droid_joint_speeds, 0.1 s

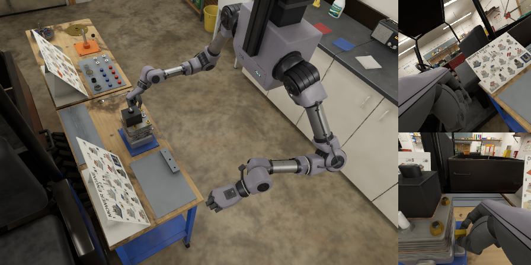R joints 0 22 90 41 -49 21, 505 -335 108, 11 52 -85, 96 -28 -5, 1, tips 15 34 124, 21 54 124, 5 45 63, -12 43 56, -28 40 51. L joints -25 41 123 23 -36 24, 436 359 246, 32 -14 -94, -94 9 -34, 0, tips 21 -44 80, 20 -47 125, 5 -44 74, -11 -40 66, -27 -37 60. Torso joints 644. Base. Camera 766 691 1256, -35 -51 -78, -88 47 9

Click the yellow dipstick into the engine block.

[-0.01, 0.01, 0.04, -0.01, -0.02, 0.03, 1.00, 0.000, 0.000, 0.000, 0.000, 0.000, 0.000, 0.000, 0.000, 0.000, 0.000, 0.000, 0.000, 0.000, 0.000, 0.000, 0.01, -0.01, 0.00, 0.00, -0.01, -0.01, 1.00, 0.000, 0.000, 0.000, 0.000, 0.000, 0.000, 0.000, 0.000, 0.000, 0.000, 0.000, 0.000, 0.000, 0.000, 0.000, 0.001, 0.000, 0.000, 0.00]
